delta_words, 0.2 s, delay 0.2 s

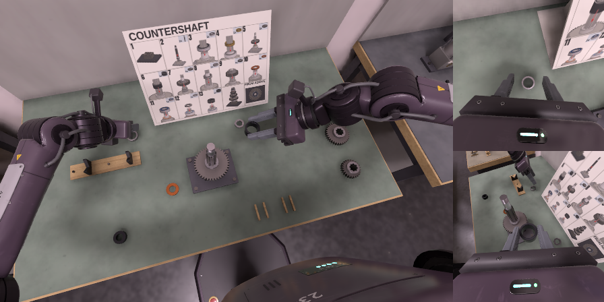R 92 508 253, -76 65 5, 7 0 100, 37. L -291 655 322, 3 87 50, 100 0 -5, 60. Base. Camera 1577, 4 94 35, 100 -5 0

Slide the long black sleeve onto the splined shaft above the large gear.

R left 53 up 36 near 29 ccw 1 close 10 L right 0 B500500500
